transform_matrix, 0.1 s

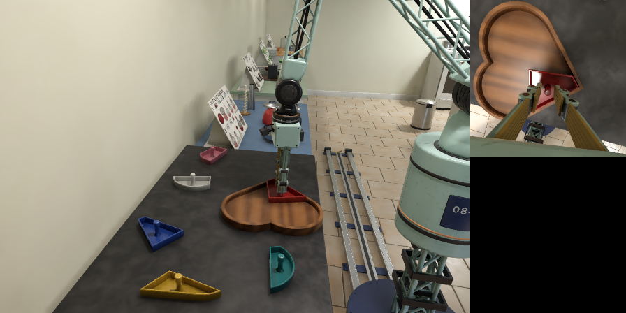R 69 -579 66, 0 0 -100, -98 -19 0, 36. Base. Camera 1123 -543 646, -89 -18 -42, -20 98 1
matrix: 0.193 -0.981 -0.001 0.069 -0.981 -0.193 0.003 -0.579 -0.003 0.000 -1.000 0.066; gripper: 0.036
base: 0.000 0.000 0.000

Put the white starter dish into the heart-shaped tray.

matrix: 0.193 -0.981 -0.001 0.069 -0.981 -0.193 0.003 -0.578 -0.003 0.000 -1.000 0.072
